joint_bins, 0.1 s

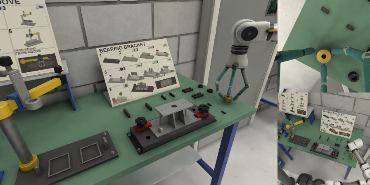R joints 89 74 -87 114 87 -88 40, 521 -414 853, 0 0 -100, 100 0 0, 43, tips 0 -30 198, 23 13 197, -23 13 197. Torso joints 283. Base. Camera 142 244 1225, 80 -39 -46, -47 -88 -6

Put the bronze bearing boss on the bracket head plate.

127 128 128 128 127 129 128 70 128 123 130 136 132 130 120 132 130 128 128 128 128
